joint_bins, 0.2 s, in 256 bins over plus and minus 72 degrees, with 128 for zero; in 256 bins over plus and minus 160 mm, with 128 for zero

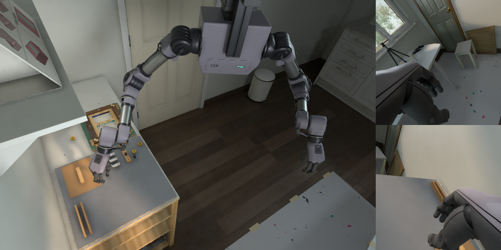R joints -14 42 86 24 -37 31, 412 -573 97, 4 -1 -100, 93 -37 4, 32, tips 14 24 124, 23 70 125, 5 70 125, -11 40 66, -27 37 59. L joints -20 42 122 25 -59 24, 402 401 202, 1 -1 -100, -100 1 -1, 34, tips 15 -23 124, 23 -71 125, 5 -71 125, -11 -40 66, -27 -38 60. Torso joints 709. Base. Camera 1013 -268 1142, -67 8 -73, 3 100 8

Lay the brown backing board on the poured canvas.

129 131 120 120 126 151 84 128 128 128 128 128 128 128 128 128 128 128 128 128 128 128 128 128 128 128 128 128 90 128 128 128 128 128 128 128 128 128 128 128 128 128 128 128 128 128 128 128
